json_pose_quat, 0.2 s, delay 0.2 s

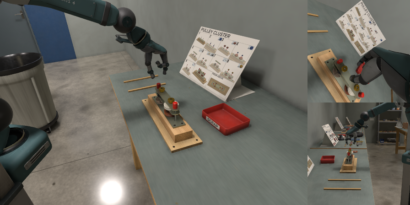R 393 -452 202, -9 -9 -99, 71 -71 0, 24, tips 15 20 124, 15 74 125, 6 44 75. Base. Camera -321 -594 505, 84 20 -51, 19 -98 -7
{"arm": {"position": [0.393, -0.452, 0.202], "rotation": [0.023, 0.922, 0.383, -0.058], "gripper": 0.024, "thumb": [0.015, 0.020, 0.124], "index": [0.015, 0.074, 0.125], "middle": [0.006, 0.044, 0.075]}, "base": [0.000, 0.000, 0.000]}

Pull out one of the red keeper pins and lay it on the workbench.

{"arm": {"position": [0.405, -0.444, 0.192], "rotation": [0.053, 0.881, 0.458, -0.104], "gripper": 0.025, "thumb": [0.015, 0.019, 0.125]}}
